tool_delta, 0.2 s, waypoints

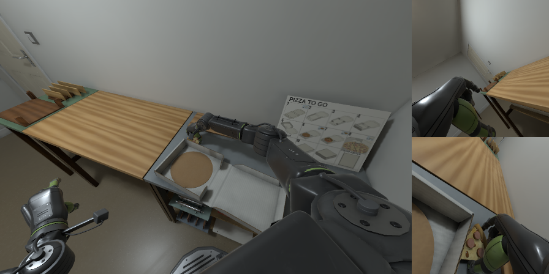R -65 612 597, 9 99 11, -78 0 63, 46, tips 15 6 125, 15 90 125, 6 44 70, -10 40 62, -21 39 56. L -440 445 191, -46 71 53, 46 71 -54, 57, tips 15 2 125, 15 -96 126, 6 -44 74, -10 -40 66, -21 -39 60. Base. Head -26 45. Camera 1447, 0 71 71, 100 0 0

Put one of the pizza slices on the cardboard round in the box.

R497501490500500500485t501505500i501494501m500500497r500501498l500501498 L501500501500500500499t500500500i500500500m500500500r500500499l500500500 B500500500 E500500
